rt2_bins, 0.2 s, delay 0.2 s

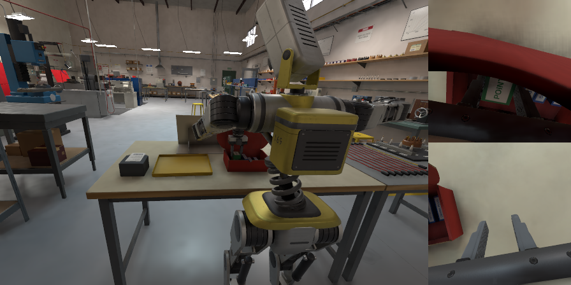R 422 -285 202, 34 0 -94, 0 -100 0, 39. L 496 61 62, -1 0 -100, 2 -100 0, 43. Base. Camera -512 311 485, 94 -10 -32, -9 -99 5

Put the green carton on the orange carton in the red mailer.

0 128 128 128 128 128 128 165 128 128 127 128 128 128 173 128 128 128
